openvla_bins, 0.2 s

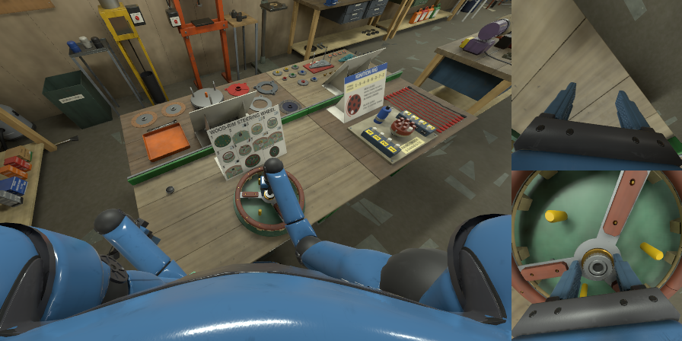R 69 111 854, 0 56 83, 100 0 0, 57. L -444 279 708, 0 55 83, -93 -32 21, 71. Base. Camera 848, 0 -55 -83

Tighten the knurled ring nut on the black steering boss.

128 128 128 129 128 128 47 128 128 128 128 128 128 191 128 128 128
